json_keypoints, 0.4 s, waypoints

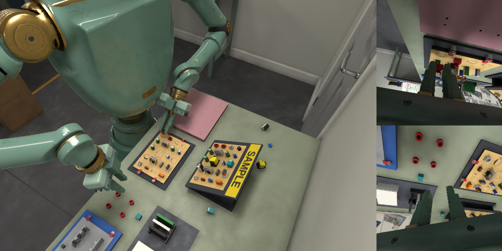R 305 -259 923, 26 23 -94, -67 74 0, 26. L 210 -2 845, 15 -72 -68, 98 20 0, 12. Base. Camera 648 -369 1585, -41 47 -79, 74 67 1
{"right": {"points": [273.9, -286.3, 1035.3, 320.1, -276.0, 922.6, 289.4, -241.8, 922.5]}, "left": {"points": [192.6, 84.2, 927.2, 226.1, 1.5, 845.4, 194.5, -5.1, 845.5]}, "base": [0.0, 0.0, 0.000]}

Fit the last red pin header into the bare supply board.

{"right": {"points": [274.0, -286.2, 1035.5, 320.3, -276.3, 922.9, 289.8, -241.9, 922.8]}, "left": {"points": [192.6, 84.1, 917.3, 224.3, 1.2, 835.4, 196.3, -4.7, 835.5]}, "base": [0.1, -0.1, 0.000]}
